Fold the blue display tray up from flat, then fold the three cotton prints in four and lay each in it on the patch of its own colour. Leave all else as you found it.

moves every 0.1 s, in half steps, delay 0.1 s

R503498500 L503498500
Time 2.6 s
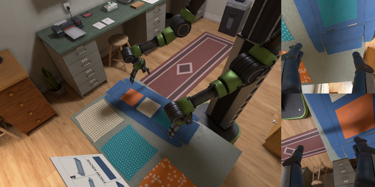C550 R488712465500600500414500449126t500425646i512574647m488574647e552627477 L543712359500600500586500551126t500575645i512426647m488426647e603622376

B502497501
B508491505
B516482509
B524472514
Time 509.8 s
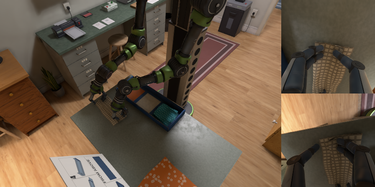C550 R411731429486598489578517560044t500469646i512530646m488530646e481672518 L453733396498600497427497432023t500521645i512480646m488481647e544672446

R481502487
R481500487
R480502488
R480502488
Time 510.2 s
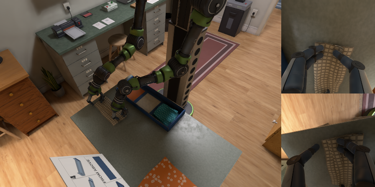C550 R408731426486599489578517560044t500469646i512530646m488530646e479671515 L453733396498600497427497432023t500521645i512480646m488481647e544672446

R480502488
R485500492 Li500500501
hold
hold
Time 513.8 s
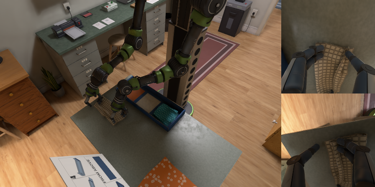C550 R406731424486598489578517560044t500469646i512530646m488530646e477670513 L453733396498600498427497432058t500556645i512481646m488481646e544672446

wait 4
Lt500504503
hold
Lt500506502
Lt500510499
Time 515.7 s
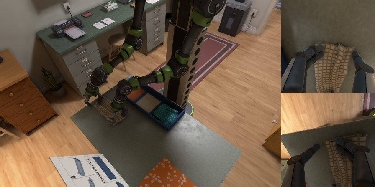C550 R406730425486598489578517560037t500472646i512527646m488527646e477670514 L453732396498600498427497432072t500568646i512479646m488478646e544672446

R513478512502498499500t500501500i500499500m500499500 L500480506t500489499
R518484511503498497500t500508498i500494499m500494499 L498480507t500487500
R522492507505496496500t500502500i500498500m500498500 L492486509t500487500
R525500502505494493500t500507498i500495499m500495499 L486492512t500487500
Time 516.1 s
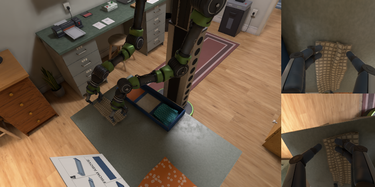C550 R409727426487599490578516561028t500478645i512523646m488523646e479671515 L453729397498600497427497432058t500553645i512477646m488477646e544672446

R527502501506494492500t500498501i500500501m500500501 L483496514t500487500
R527502501506494492500 L483500517500498500500t500487500
R527502501506494492500 L481500518t500488500
R527502501506494492500m500501500 L481500518t500488500
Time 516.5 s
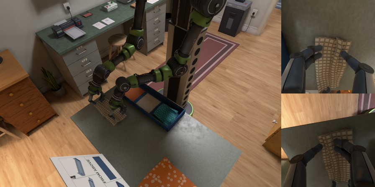C550 R414728426491599493576511564029t500477645i512523647m488523647e479671515 L450729399498600497427497432043t500537645i512477646m488477646e543672446

R528502502506494492500 L481500518t500488500
R527502501505494493500 L481500518t500498500i500502500m500502500
R527502501505494493500 L480500517t500490498i500509498m500509498
R527502501506494492500 L480500517t500498500i500501500m500500501
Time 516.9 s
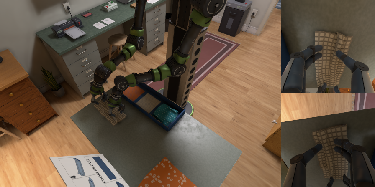C550 R418728425495600496574506567030t500476646i512523647m488523647e480671515 L448728401498600498427497432032t500528645i512480646m488479646e540671446

R525502502506494492500 L483500517500498500500t500488497i500506498m500507498
R520502502 L486502514t500499501i500495501m500495501
hold
Lm500495501
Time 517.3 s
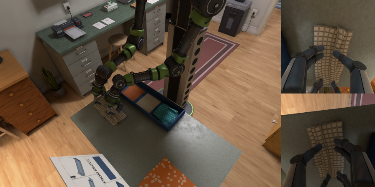C550 R422728425499600499573502569030t500476646i512523647m488523647e480671514 L445728403498600498428497431026t500522645i512480646m488479646e539671446

Lt500502501
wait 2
R498508507 L503506500
R496514511 L506512498
R496520514500498500500 L509518495
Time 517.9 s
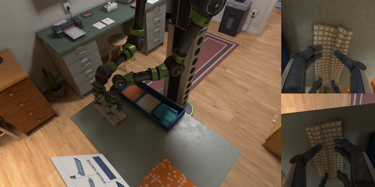C550 R422729425499600499573502569030t500476646i512523647m488523647e480671514 L446729403498600498428497431029t500524646i512477646m488477646e539671446

R496520514 L508518494500500503500
R498516513 L505514496
hold
L501506502500500500500
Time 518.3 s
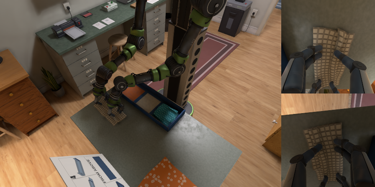C550 R422731427499600499572502569030t500476646i512523647m488523647e480671515 L447731402496600498428496431029t500524646i512477646m488477646e540671446

hold
hold
hold
R500506503 L498506504
R501512502 L498512504499500498500
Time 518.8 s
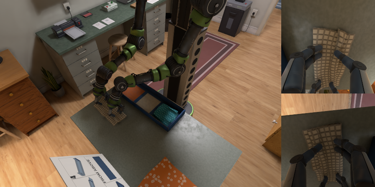C550 R422731427499600499572502569030t500476646i512523647m488523647e481671515 L447731402497600498428496431029t500524646i512477646m488477646e540671446

R501516502 L498516504
R500514503 L498514504
R500512503 L500512503
R501510504502502499500 L500510503
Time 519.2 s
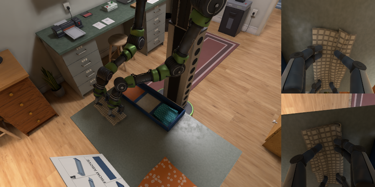C550 R422733427499600499572502569030t500476646i512523647m488523647e480671515 L447733402497600497428496431029t500524646i512478646m488478646e540671446

hold
R500508503i500501500
L498508501i500499501m500499501
L498506501
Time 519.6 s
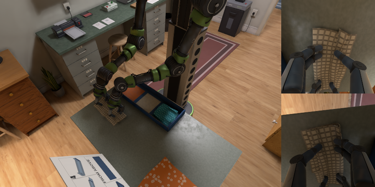C550 R422733427499600499573501569030t500476645i512523646m488523647e480671514 L447733402497600497428496431029t500524646i512478646m488477646e539671446

Rt500499500i500501500 Li500499501m500499501
Lm500499501
Li500498501
Lm500499501
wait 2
Lt500521500
Rt500499501 Lt500525500
Lt500525500
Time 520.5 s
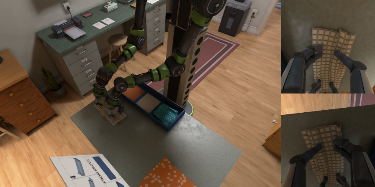C550 R422733427499600499573501569030t500476645i512523646m488523646e480671514 L447733402497600497428496431044t500538646i512477647m488477647e539671446

hold
hold
Lm500499500
hold
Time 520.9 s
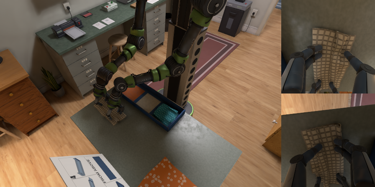C550 R422733427499600499573501569030t500476646i512523646m488523646e480671515 L447733402497600497428496431058t500552646i512477647m488477647e539671446

Rt500498501
Ri500501501
hold
Rm500499501
Rt500498500
hold
Rt500498500
Rt500479500
Rt500471501
Rt500471500
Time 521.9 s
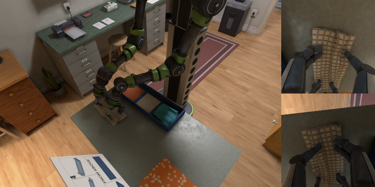C550 R422733427499600500573501569037t500468646i512522647m488522647e480671514 L447733402497600497428496431058t500552646i512477647m488477647e539671446

R498508504
Rt500487499
hold
hold
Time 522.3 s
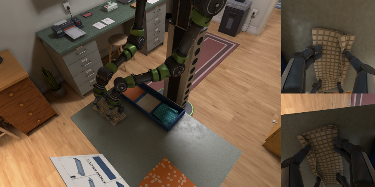C550 R422733427499600499573501569060t500444646i512522647m488520647e480671514 L447733402497600497428496431058t500552646i512477647m488477647e539671446

hold
hold
hold
hold
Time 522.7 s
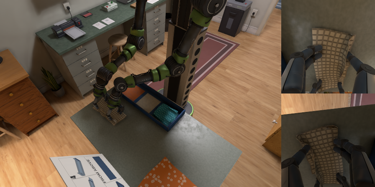C550 R422733427499600500573501569061t500443646i512522647m488520647e480671514 L447733402497600497428496431058t500552646i512477647m488477647e539671446

hold
hold
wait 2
Rt500493501
Rt500493502
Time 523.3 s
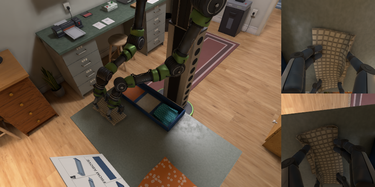C550 R422733427499600500573501569061t500443646i512522647m488520647e480671514 L447733402497600497428496431058t500552646i512477647m488477647e539671446

Rt500493501
Rt500491499
Rt500489498
Rt500489498
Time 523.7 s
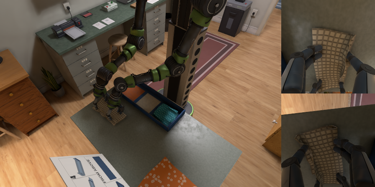C550 R422733427499600499573501569071t500433647i512522647m488520647e480671514 L447733402497600497428496431058t500552646i512477647m488477647e539671446

Rt500491498
hold
hold
hold
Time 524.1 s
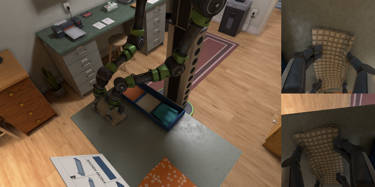C550 R422733427499600500573501569083t500422644i512522647m488520647e480671514 L447733402497600497428496431058t500552646i512477647m488477647e539671446

hold
Lt500508502
Lt500507502
Lt500508502
Lt500510500
Lt500511499
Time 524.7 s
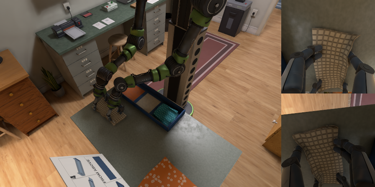C550 R422733427499600500573501569083t500422644i512522647m488520647e480671514 L447733402497600497428496431067t500561648i512477647m488477647e539671446

Lt500512498
Lt500508498
hold
hold
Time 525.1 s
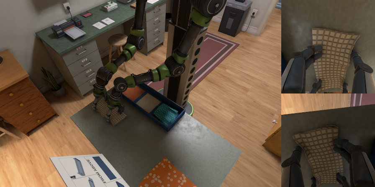C550 R422733427499600500573501569083t500422644i512522647m488520647e480671514 L447733402497600497428496431080t500574646i512477647m488477647e539671446

hold
R501506507
R501506510500504500500
R502508512500506500500
R502508512500508500500
R503508513500508500500
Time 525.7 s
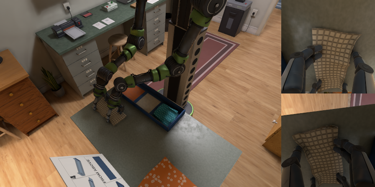C550 R422733427499600499574501567082t500422644i512522647m488520647e480671515 L447733402497600497428496431081t500575646i512477647m488477647e539671446

R503508513500510500500
R503508513500510500500
R503508513500510500500
R503508513500508500500
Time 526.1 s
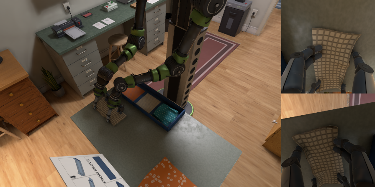C550 R422733428499600499578501563082t500422644i512522647m488520647e481672516 L447733402497600497428496431081t500575646i512477647m488477647e539671446

hold
hold
hold
hold
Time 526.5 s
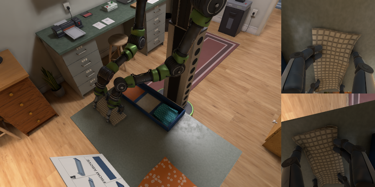C550 R423733429499600499579501561082t500422644i512522647m488520647e482672516 L447733402497600497428496431081t500575646i512477647m488477647e539671446

R500488506 L500488503
R498470507 L501472504
R492456512 L500462506
R483452520m500501500 L498462507
R475458529 L496472508
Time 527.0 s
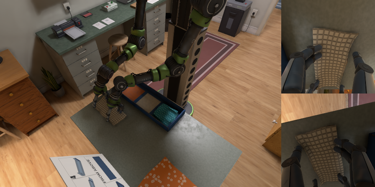C550 R422728430499600499579501561084t500422644i512524647m488522647e482672517 L447729402497600497428496431082t500575646i512476647m488477647e540671446

R469466534 L495480510
R475478526 L495488507
hold
hold
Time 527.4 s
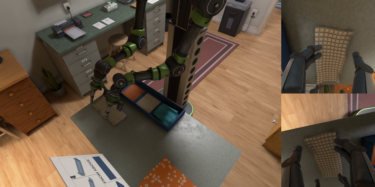C550 R418723434499600499579501561084t500422644i512524647m488522647e481672519 L446725403497600497428496431082t500575646i512476647m488477647e540671447

hold
R492494512498502501500t500504501i500508500m500508500 L498500507500486500500t500499500i500499499m500498500
R483490520497506503500t500513501i500514499m500516499 L495500512500474500500t500490500
R476486528497508503500t500514501i500513499 L492498515500462500500t500488500
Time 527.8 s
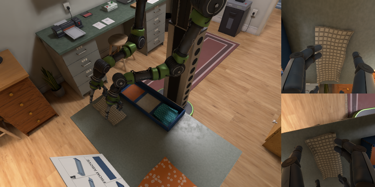C550 R417722435499600499579502561085t500424645i512527647m488526647e481672519 L446725403497600497430496429081t500574646i512476647m488476647e539671447

R472484529498510504500t500512500 L490498516500458500500t500489500
R471484530498510504500t500512500 L490498516500456500500t500490499
R471484530498510504500t500512500 L490500516502456499500t500489499
R471484530498508504500t500512500 L492500515502456499500t500489500
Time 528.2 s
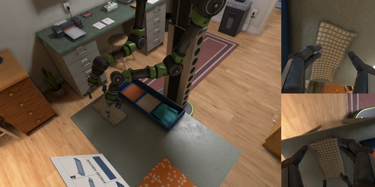C550 R413719439496600498583505556078t500443646i512538646m488538646e481673521 L445724405498600497451496413065t500557646i512475646m488475647e535670447

R471484530498508504500t500512500 L490500516502456499500t500488500
R471484530498508501500t500512500 L491500518502456499500t500488500
R473484530498510501500t500501500i500499500m500499500 L490500516500456500500t500488500
R471484530497510503500t500507500i500493500m500493500 L490500516500458500500t500488500
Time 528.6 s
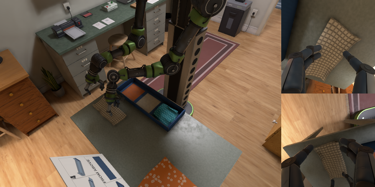C550 R409716443495600497585506552065t500456646i512538646m488538646e481673522 L444724407498600498470497405052t500544646i512475646m488475647e530668448

R472484529498510504500t500503500i500500501m500500501 L492500515502458499500t500488500
R472484529498510504500t500505500i500502500m500501500 L492500515503456500500t500488500
R472484529498510504500t500503500m500503500 L492500515503456500500t500497499i500503499m500503499
R471484530498508504500t500502500 L490500516502456499500t500489497i500510498m500510497
